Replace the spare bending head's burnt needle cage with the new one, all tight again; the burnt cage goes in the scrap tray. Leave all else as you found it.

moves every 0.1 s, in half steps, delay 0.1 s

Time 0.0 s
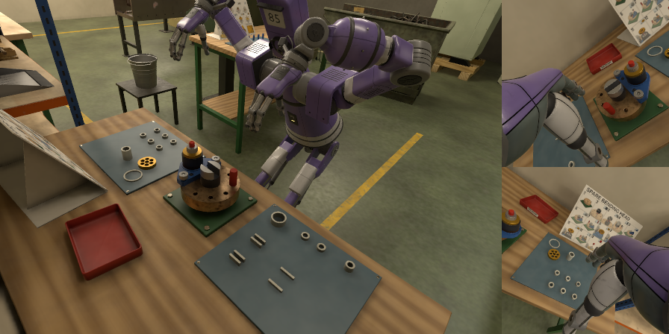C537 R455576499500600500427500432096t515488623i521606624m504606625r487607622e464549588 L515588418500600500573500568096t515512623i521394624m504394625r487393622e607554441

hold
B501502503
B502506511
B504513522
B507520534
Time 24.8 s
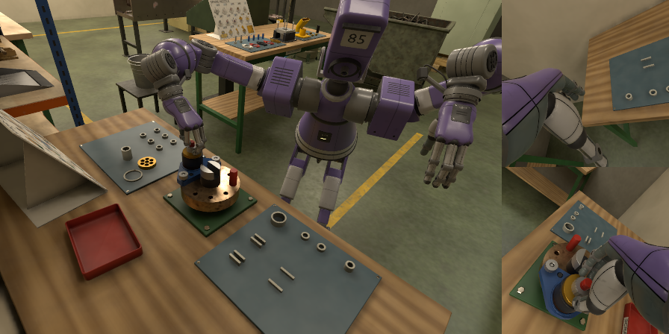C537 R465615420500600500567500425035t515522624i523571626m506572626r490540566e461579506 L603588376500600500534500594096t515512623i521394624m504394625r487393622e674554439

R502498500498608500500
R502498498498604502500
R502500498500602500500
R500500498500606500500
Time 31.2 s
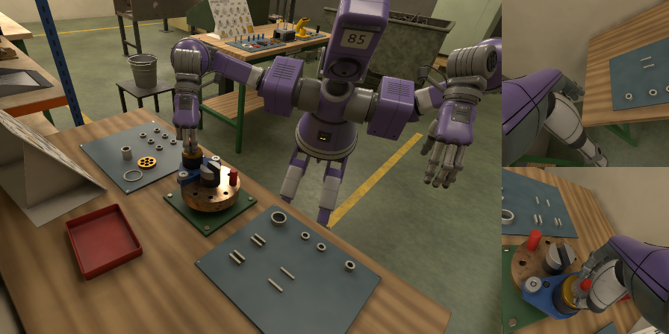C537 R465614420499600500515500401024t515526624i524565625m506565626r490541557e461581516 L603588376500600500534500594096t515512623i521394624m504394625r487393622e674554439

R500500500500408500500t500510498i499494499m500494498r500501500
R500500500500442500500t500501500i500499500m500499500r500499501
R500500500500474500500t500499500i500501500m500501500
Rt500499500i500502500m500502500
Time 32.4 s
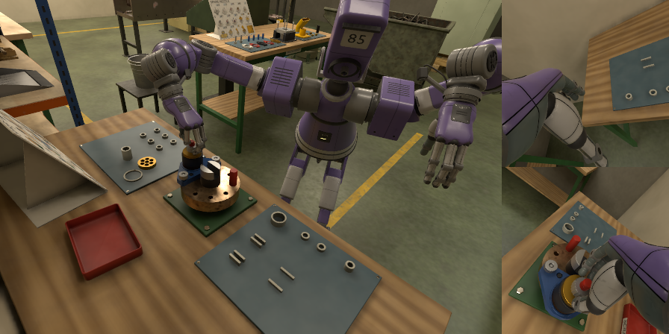C537 R465614420500600500568500427036t515521625i524572626m506572626r490540563e461579506 L603588376500600500534500594096t515512623i521394624m504394625r487393622e674554439

R500498500498604500500r500500501
R502498498498604500500r500500501
R502500498500604500500
R502500500500604500500e513462494
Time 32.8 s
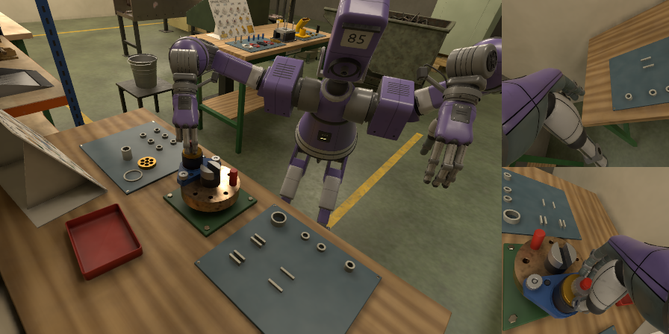C537 R465614420500600500501500400035t515522625i524572626m506572626r490540565e461580517 L603588376500600500534500594096t515512623i521394624m504394625r487393622e674554439

R500498500500610500500
R500500498500610500500m501500500
R500500498500614500500
R500500500500618502500
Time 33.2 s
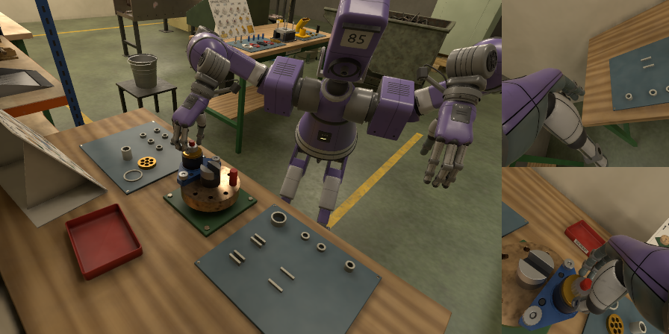C537 R465614420501600500431501428035t515522625i524572626m506572626r490540566e466568512 L603588376500600500534500594096t515512623i521394624m504394625r487393622e674554439

R500500500502614502500
R500500500502614500500t500504500i500495500m500496500e547462395
R500500498500616500500t500506500i500493500m500494500
R502502498500606500500i500493499m500493499
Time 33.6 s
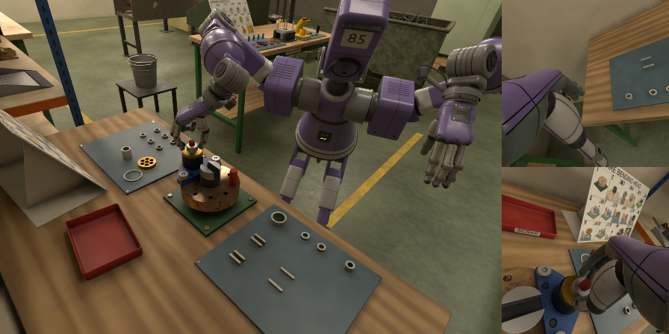C537 R465614420500600500400500504034t515522625i524571626m507571626r490540566e477554493 L603588376500600500534500594096t515512623i521394624m504394625r487393622e674553439

R502502498502564500500t500501499i500493499m500493499
R502502500502518498500t501505499i499497499m500497499
R502500500500496498500t501512497i499494498m499494497r500500498
R502500500500488500500t502521495i498491498m499492497r500500497
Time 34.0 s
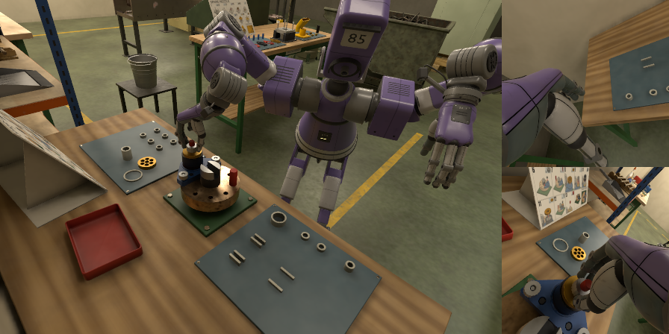C537 R465614420500600500413500549027t514524624i524565626m507566626r490540566e482553481 L603588376500600500534500594096t515512623i521394624m504394625r487393622e674553439

R502500500500454500500t502522494i498490497m499490496
R500500500500416500500i498489497r500500497
R500500502500394500500r500500497
R500500502500388500500
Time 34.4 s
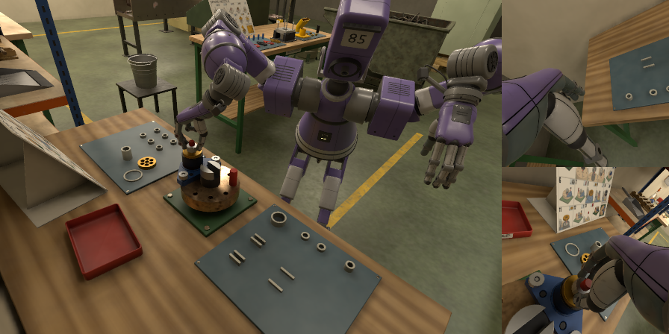C537 R465614420500600500402500519024t515526624i524565626m506566625r490540563e478553489 L603588376500600500534500594096t515512623i521394624m504394625r487393622e674553439

R500500500500390500500r500500497e443566595
R500500500500390498500
R500500502500388498500
R500500502500388500500t500520494r500501498
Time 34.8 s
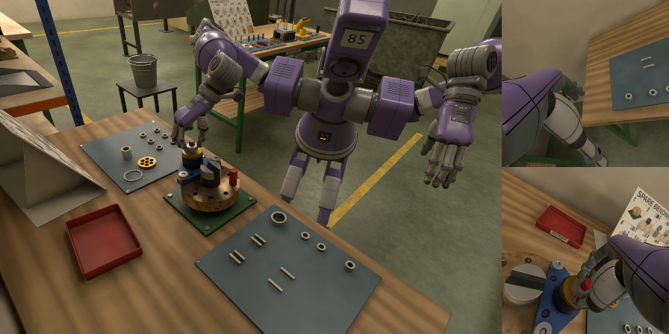C537 R465614420500600500418500442024t516526624i524565626m505565625r490540559e467565508 L603588376500600500534500594096t515512623i521394624m504394625r487393622e674554439

R500500502498392500500
R500500502498396498500
R498500500500394498500t499520494r500501499
R498500500500394500500
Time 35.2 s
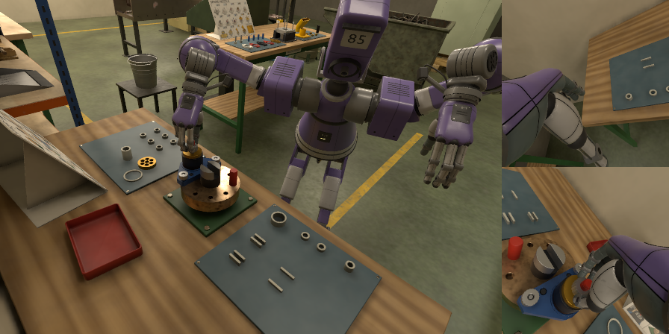C537 R466614420500600500484500401024t515527624i524565626m505566625r490541557e462579517 L603588376500600500534500594096t515512623i521394624m504394625r487393622e674554439

R498500500500392500500
R498500500500396498500t499517495i499490497m500492497r500501499
R498500500500422498500t500507498i499496499m500496499
R498500500500462498500t500499500i500501500m500501500r500499500
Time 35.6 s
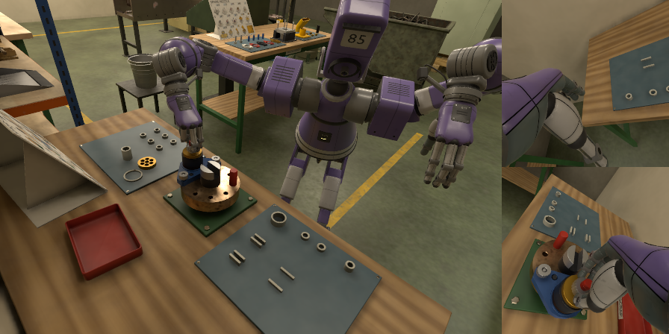C537 R466614420499600500558500418024t515527624i524565626m506566625r490542556e461579509 L603588376500600500534500594096t515512623i521394624m504394625r487393622e674554439

R498500500500522500500t500499500r500499501
R500502500502578500500t499498500i500501500m500502500
R500500502500604498500t500498500i500502500m500502500
R500498500500606498500t500496500i499504500m500504500
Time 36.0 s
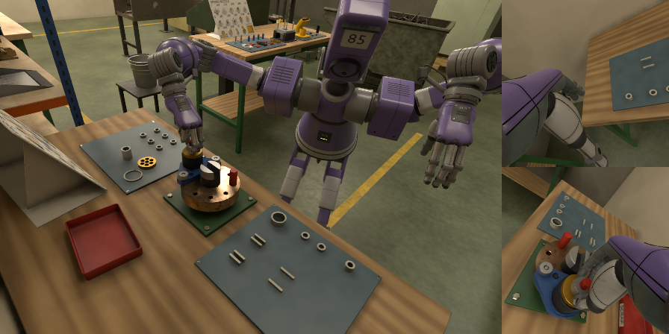C537 R465614420499600500550501413028t515524624i524568626m506568626r490542557e461579511 L603588376500600500534500594096t515512623i521394624m504394625r487393622e674554439

R502498498500604500500t500497500i499505500r500499504
R502500498500604500500t500499500i500504499r500499505
R500500500500606500500i500501500m501501500r500498506e518450488
R500500500500612500500i500499500r500499505
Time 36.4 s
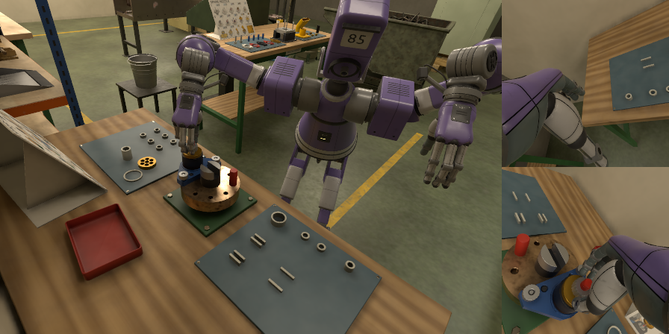C537 R466614420500600500476501403036t515521624i523573626m506571626r490541560e463576517 L603588376500600500534500594096t515512623i521394624m504394625r487393622e674554439

R500500498500614502500r500500504
R500500498500614502500
R500500500502614500500
R500500500502614500500e544458397
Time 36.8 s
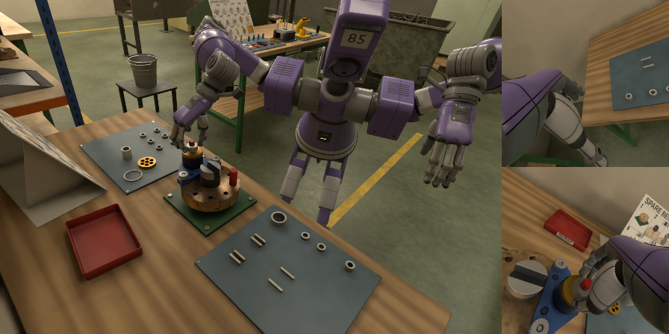C537 R465614420500600500413500451035t515522624i523572626m506572626r490540565e471560507 L603588376500600500534500594096t515512623i521394624m504394625r487393622e674553439

R500500498502616500500t500505500i500494500m500494500e533488393
R500502498502614500500
R502502500502594500500t500505500i500494500m500494500
Rt501500500i500494500m500494500
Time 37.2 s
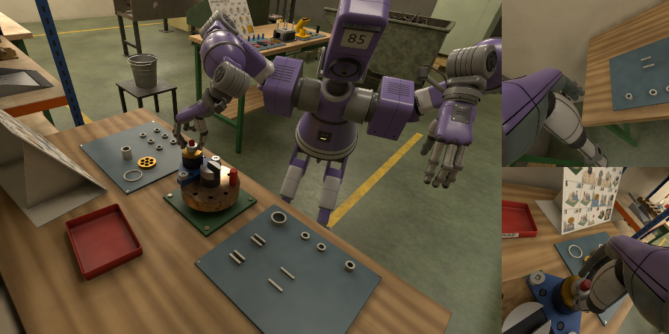C537 R465614420500600500405500532029t515523625i523568626m507567626r490540566e479554486 L603588376500600500534500594096t515512623i521394624m504394625r487393622e674554439

R502502500500506500500t501503499i500497499m500497499
Rt501511497i499494498m499494497r500500499
R502500498500476498500t502520495i499492497m499492496r500500497
R502500498502436498500t502522494i499490497m499490496
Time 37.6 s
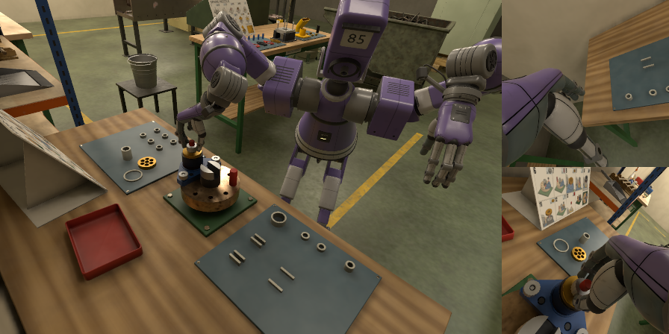C537 R465614420499600500412500548026t515524624i524565626m506566626r490540565e481554482 L603588376500600500534500594096t515512623i521394624m504394625r487393622e674554439

R500500500500404500500r500500497e455520581
R500500502498394500500i498489497r500500497
R500500500500390500500
R500500500500390500500t500520494r500500497
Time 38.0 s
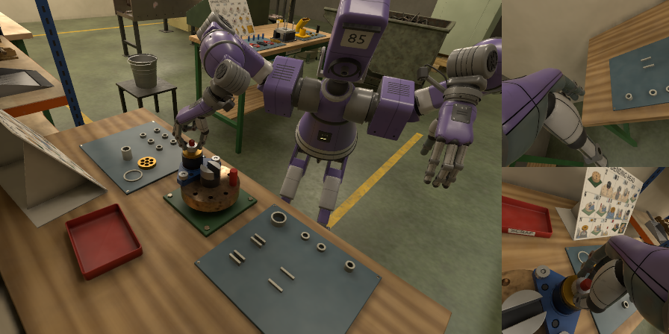C537 R465614420500600500400500491024t516526624i524565625m506565625r490540561e473557496 L603588376500600500534500594096t515512623i521394624m504394625r487393622e674554439

R500500500500390498500
R500500500500390498500r500501497
R500500502500390500500
R500500502500394500500
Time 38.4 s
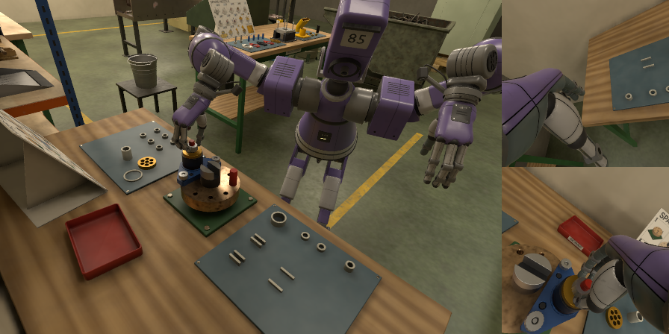C537 R465614420500600501438501421024t515526624i524565626m505565625r490541558e464572513 L603588376500600500534500594096t515512623i521394624m504394625r487393622e674554439

R500500502500394500500r500501499
R500500502500392498500
R498500500500394498500
R498500500500392500500
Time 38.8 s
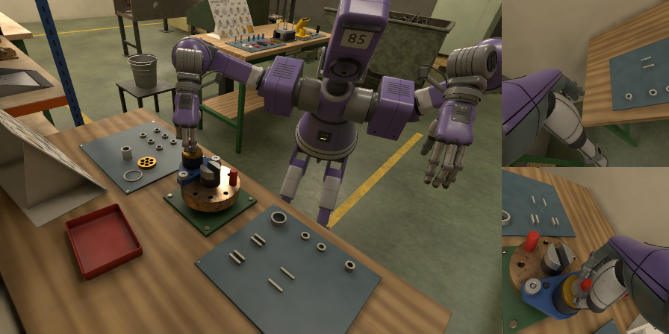C537 R465614420500600500511500401024t515527624i524565626m505565625r490542556e461581516 L603588376500600500534500594096t515512623i521394624m504394625r487393622e674554439

R500500500500400500500t500513497i499493498m500494498
R500500500500436498500t500503500i500498500m500498500
R500500500500472498500t500499500i500501500m500501500
R500500500502490500500t499499500i500501500m500502500
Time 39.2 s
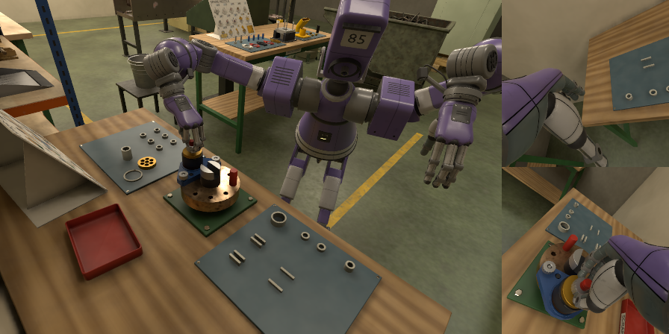C537 R465614420500600499569499428025t516526624i524566626m505566626r490542556e461579506 L603588376500600500534500594096t515512623i521394624m504394625r487393622e674554439

Rt499498499i500502499m500502499
Rt499498500i500502500m500502500
Rt499496500i500504500m500504500
Rt500497500i500504500m500504500r500500501
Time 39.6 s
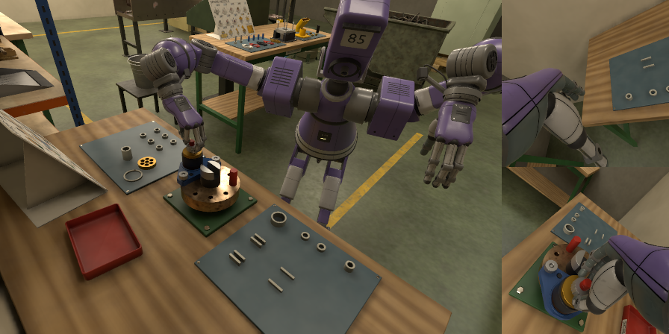C537 R465614420500600499572500431030t516523624i524568625m505568625r490542556e461578505 L603588376500600500534500594096t515512623i521394624m504394625r487393622e674554439

R500500500500514500500t500499500r500499505
R500500500500556500500t500501500i500501500m501501500
R500500502500594500500r500499506e495518564
R502500502500608500500r500499505
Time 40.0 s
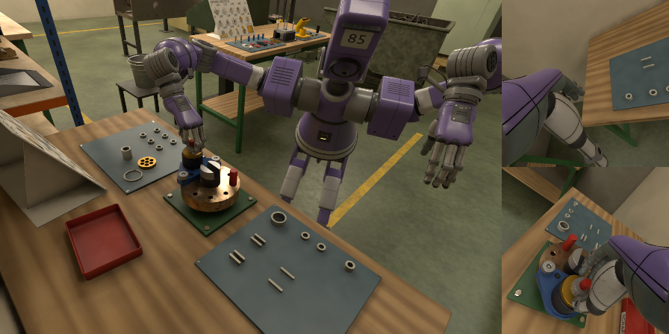C537 R465614420500600500560500420036t515521624i524572625m506572625r490541560e461579508 L603588376500600500534500594096t515512623i521394624m504394625r487393622e674554439

R502500500498606500500r500499504
R502498498498602500500
R500498498500604500500
R500498498500610500500
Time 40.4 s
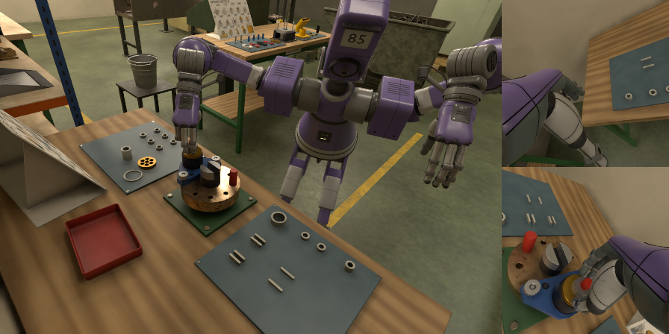C537 R465614420500600500488500401035t515522624i524572626m506572626r490540565e462579517 L603588376500600500534500594096t515512623i521394624m504394625r487393622e674554439

R500500500500612500500
R500500500500614500500
R500500500500614500500
R500502500502614500500
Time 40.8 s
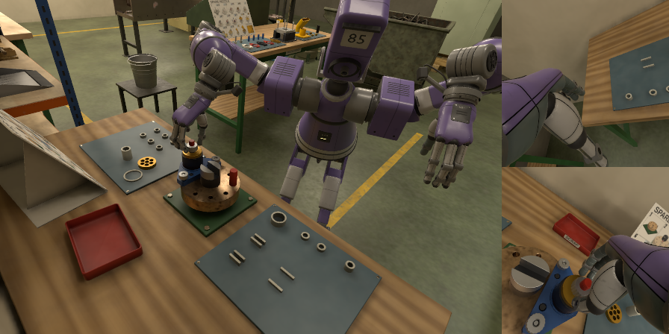C537 R465614420501600500419500441035t515522624i524572626m506572626r490540566e468564509 L603588376500600500534500594096t515512623i521394624m504394625r487393622e674553439

R500500498502616502500t500502500i500497500m500498500e551456394
R502500498502614502500t500505500i500494500m500494500e534490396
R502502500502612500500i500494500
R502502500502574498500t499500500i500494500m500494500e519506438
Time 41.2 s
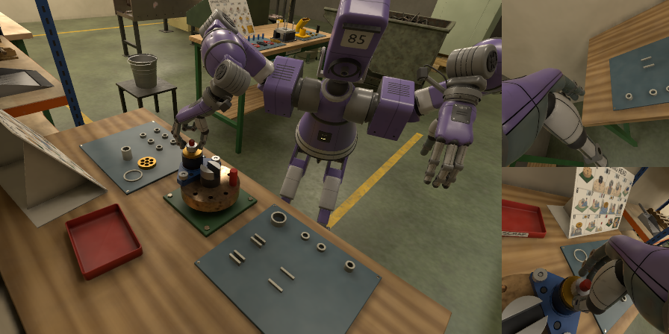C537 R465614420499600499402500520031t515523624i524569626m506570626r490540566e478554489 L603588376500600500534500594096t515512623i521394624m504394625r487393622e674554439

R502502498502522500500t500499500i500494500m500494500
R502502500500498500500t501504499i499498499m500497499
R502502500500492498500t502513497i499496498m500495497r500500498
R502502498500462498500t502521495i498493497m499493496r500500497
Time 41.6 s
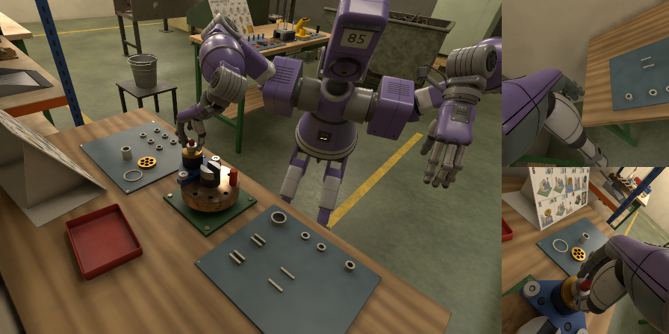C537 R465614420499600500413499549027t515523625i524565626m507565626r490540566e480555481 L603588376500600500534500594096t515512623i521394624m504394625r487393622e674553439

R502500500500420500500t502521494i499490497m499491496
R500498502500396500500r500500497
R500500500500392500500t501519494m500490496r500500497
R500500500500390500500
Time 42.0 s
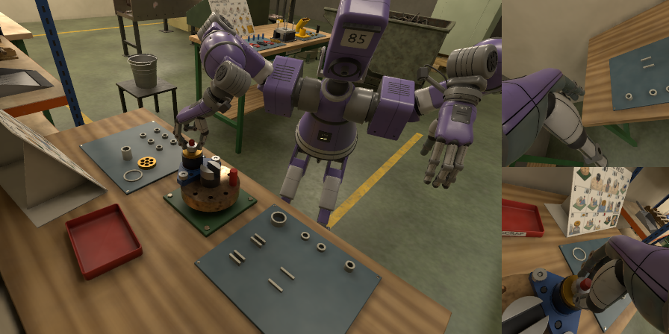C537 R465614420500600500400500503024t516526624i524565625m506566625r490540562e475557493 L603588376500600500534500594096t515512623i521394624m504394625r487393622e674553439

R500500500500388498500t499519495r500501497
R500500500500390498500
R500500500500390500500e463588564
R500500500500390500500r500501498
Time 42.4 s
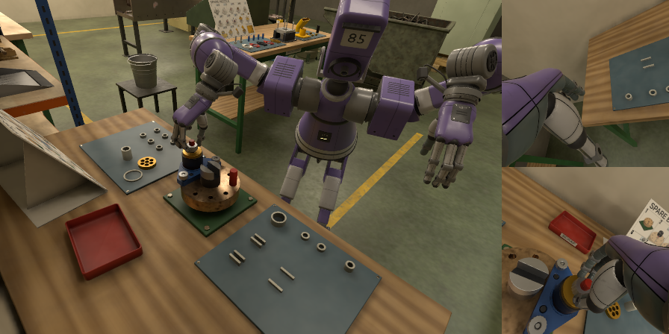C537 R465614420500600500429500430024t515526624i524565625m506566625r490541559e465570511 L603588376500600500534500594096t515512623i521394624m504394625r487393622e674553439

R500500502500392500500
R500500502500396500500
R498500500500396498500i498490497r500501499
R498500500500392498500
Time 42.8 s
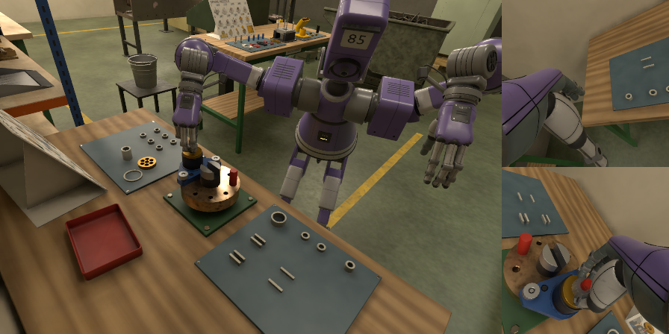C537 R466614420499600500499500400024t515527624i524565625m506566625r490542557e461582516 L603588376500600500534500594096t515512623i521394624m504394625r487393622e674554439

R498500500500390500500t501518495
R500500500500414500500t500509498i499495499m500495499
R500500500500452500500t499500500i500499500m500499500r500499500
R500500500500508500500t499499500i500501500m500501500
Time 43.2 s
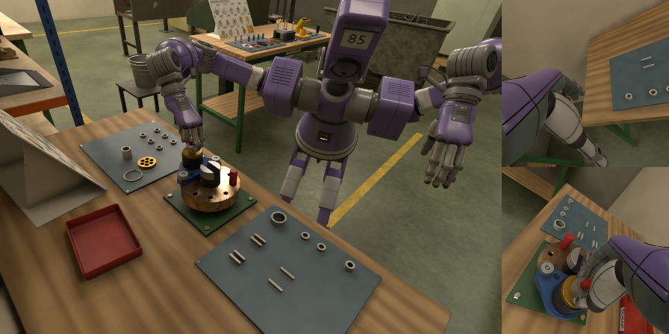C537 R465614420500600500565500424024t516526624i524566625m506566625r490543556e461580507 L603588376500600500534500594096t515512623i521394624m504394625r487393622e674554439

R500500500502568500500t499499500i500501500m500502500
R500500502502602500500t499498500i500502500m500503500
R502500502500606500500t500497500i500503500m500503500
R502500500498606500500i500503499m500503499
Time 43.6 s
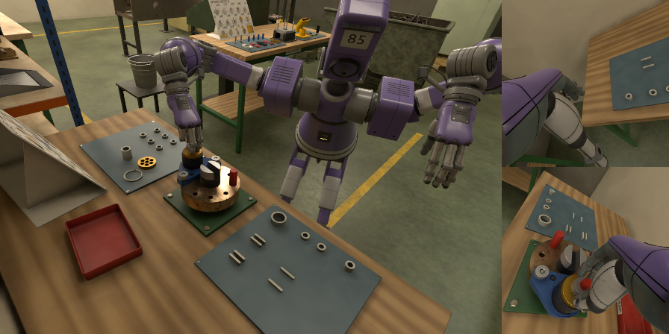C537 R465614420500600501536501407029t515524625i525568626m506569626r490542556e461581513 L603588376500600500534500594096t515512623i521394624m504394625r487393622e674554439

R500500498498604500500i500503499
R500500498500606500500i500502500m500501500r500499504e514458490
R500500500500608500500r500499505
R500500500500614500500r500498506
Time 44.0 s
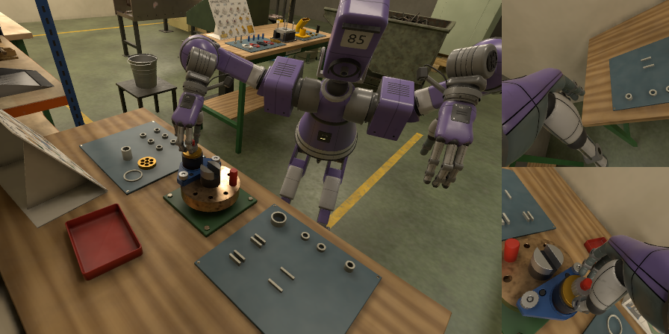C537 R465614420500600500461500408035t515522625i525572625m506571625r490542557e463576516 L603588376500600500534500594096t515512623i521394624m504394625r487393622e674554439

R500498500500616500500i499500500r500499506
R500500498502614500500
R500502498502614500500
R500500498502616500500t500505500i500496500m500496500r500500501e553456394
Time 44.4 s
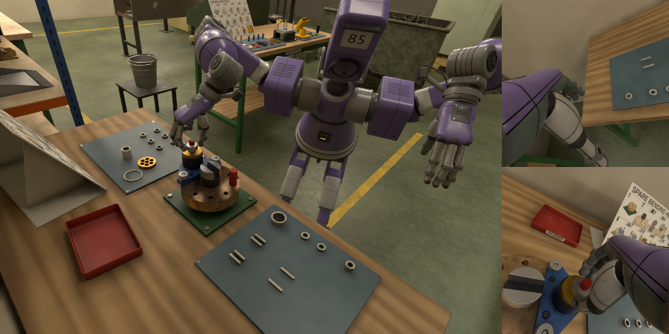C537 R465614420500600499406500466035t515521625i524572625m506571625r490540565e471559503 L603588376500600500534500594096t515512623i521394624m504394625r487393622e674554439

R502500500502616500500t500506500i500495500m500495500e536490398
R502502500502600500500i500495500m500495500
R502502498502552500500t501500500i500495500m500495500
R502500500500510500500i500495500m500499500
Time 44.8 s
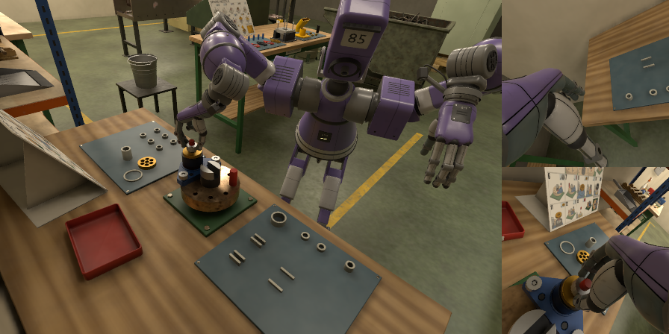C537 R465614420500600500410500544028t514525625i524568625m506567625r490540566e480554483 L603588376500600500534500594096t515512623i521394624m504394625r487393622e674553439

Rt501504499i500499500m500498499
R500500500500484498500t501513497i499497499m500495498r500501499
R500502498502446498500t500518496i499494498m500493497r500500497
R500500500500408500500t500516496e459518575
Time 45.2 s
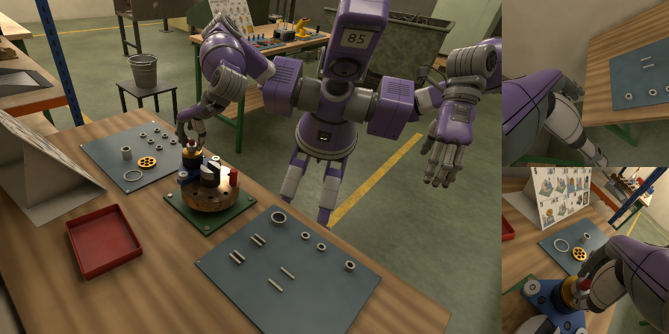C537 R465614420500600500411500545026t515525624i524566626m506566625r490540565e480554482 L603588376500600500534500594096t515512623i521394624m504394625r487393622e674553439

R500500502500392500500i499493498m500492497r500500497
R500500500500388500500t501517495i499492497m500491497r500500497
R500500500500390500500t500520494i499491497
R500500500498388500500i499490497m499490496r500500497
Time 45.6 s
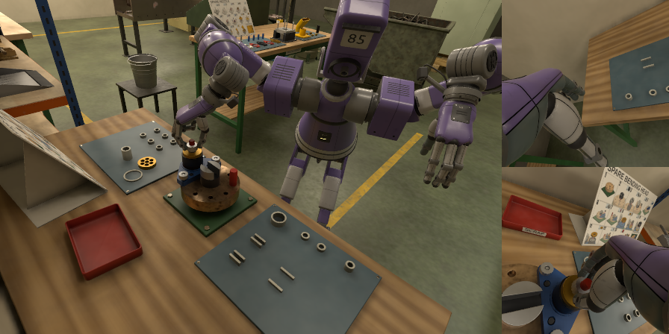C537 R465614420500600501403500475025t516527624i524566625m506566625r490540561e471560499 L603588376500600500534500594096t515512623i521394624m504394625r487393622e674554439

R500500500498390500500
R500500500500390500500r500501497
R498500500500392500500t501520494
R498500500500394500500
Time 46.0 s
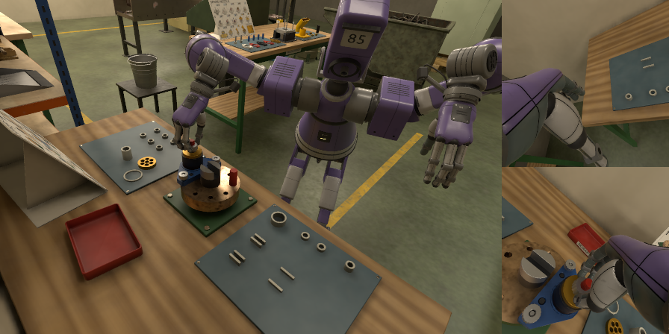C537 R466614420500600500452500412024t515527624i524566625m505566625r490540558e463576515 L603588376500600500534500594096t515512623i521394624m504394625r487393622e674554439

R498500500500396500500r500501499
R498500500500396500500
R498500500500392500500
R500500500500396498500t500515496i498493498m500493498r500501499
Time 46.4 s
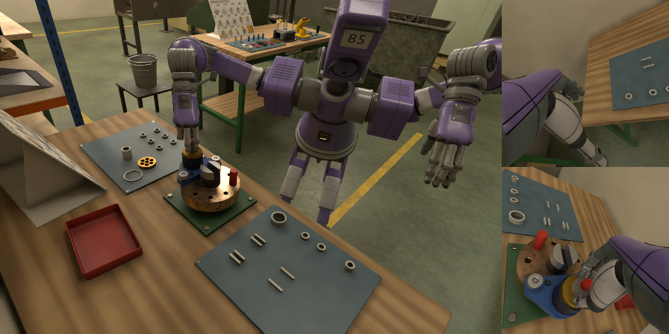C537 R465614420499600500525500403024t515527624i524566625m505566625r490542557e461581515 L603588376500600500534500594096t515512623i521394624m504394625r487393622e674554439

R500500498500428498500t499505499i499497499m500497499r500501500
R500500498500464500500t500499500i501500500m500501500r500499500
Rt499499500i501501500r500499501
R502500500502496500500t499498500i500502500m500502500
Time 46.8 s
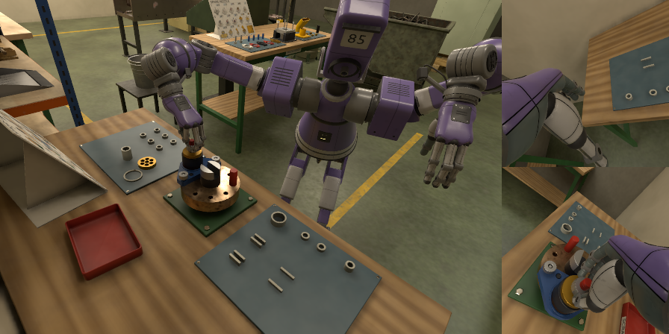C537 R465614420500600499571499429026t517526625i524567625m505566625r490542556e461579505 L603588376500600500534500594096t515512623i521394624m504394625r487393622e674554439

Rt499498500m500503500
Rt499497500i500503500m500504500
hold
R500500500500508500500i500502500r500499502
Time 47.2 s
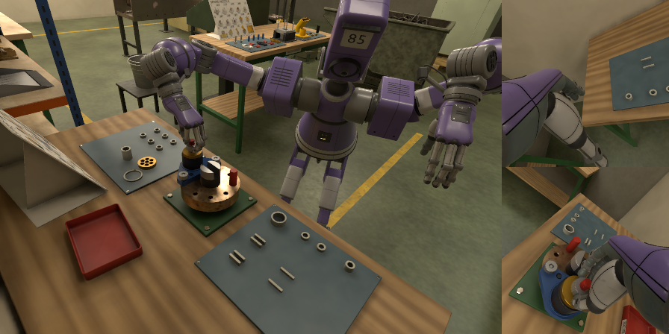C537 R465613420500600499572499431032t516523625i525569625m505570625r490542557e461579504 L603588376500600500534500594096t515512623i521394624m504394625r487393622e674554439

R500500500502546500500i499501500r500499505e495512534
R500500502502586500500i499501500m501501500r500499506
R500500502500604500500r500499506
R502500500498606500500t500503500i500498500m501498500r500500505
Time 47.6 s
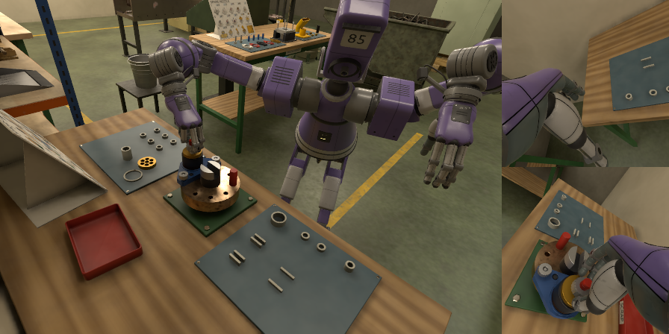C537 R465614420500600501547501412035t515521625i524571625m506571625r490540561e461581511 L603588376500600500534500594096t515512623i521394624m504394625r487393622e674554439

R502500498498606500500t500506500i500495500m500495500
R500498498498604500500m500495500e507478505
R500498500498568500500t500505500i500495500m500495500
R500498500500520500500t500503499i500499500m500499500
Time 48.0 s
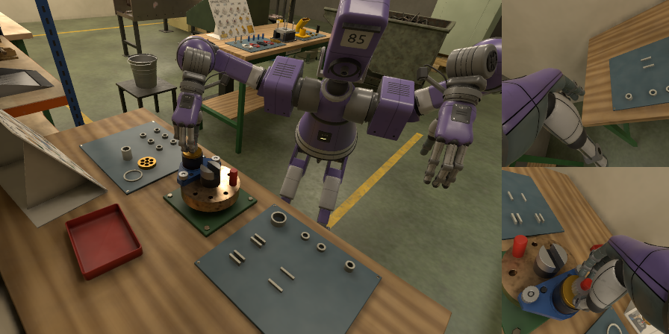C537 R465614420500600500473500404028t515525625i524568625m506568625r490540566e462579517 L603588376500600500534500594096t515512623i521394624m504394625r487393622e674554439

Rt501511497i499496499m500496498r500500498
R498500500500496500500t502518495i498493498m499492497r500500497
R500500500500482500500t502521494i498491497m499491496
R500500500500464500500r500500497
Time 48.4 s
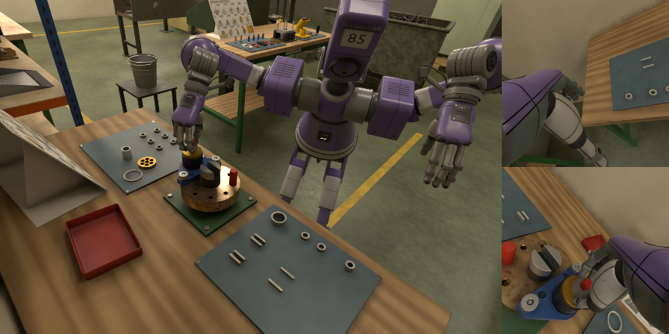C537 R465614420500600500465500406025t515526624i524567625m506567625r490540565e462578517 L603588376500600500534500594096t515512623i521394624m504394625r487393622e674553439

R498498500500452500500i499490497m500491497r500500497
R498498500500448500500t501520494
R500498498500450500500r500500497
R500498500500450500500
